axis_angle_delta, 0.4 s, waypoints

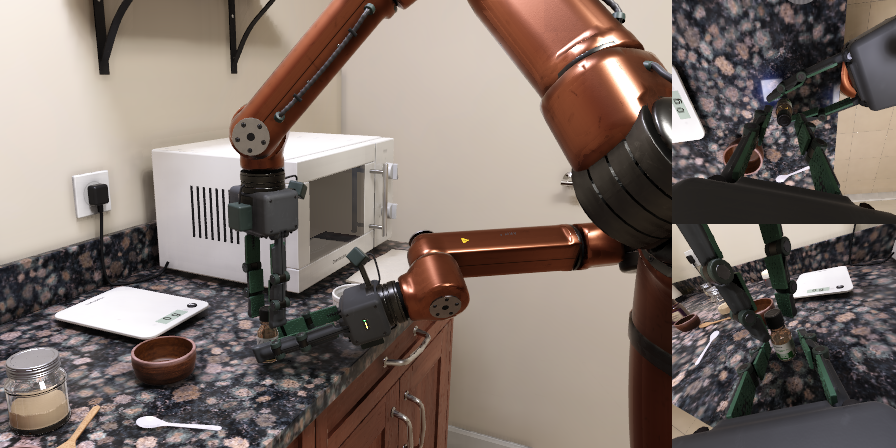R 487 497 29, 32 88 -34, 94 -34 0, 50. L 488 503 85, 0 0 -100, -91 -41 0, 42. Camera -358 656 429, 93 -29 -24, -30 -96 0

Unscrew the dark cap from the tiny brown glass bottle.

right position: 0.0 0.0 0.0; rotation: -0.32 -0.87 0.37 0.8; gripper: 2.1
left position: 0.0 0.0 0.0; gripper: 1.3
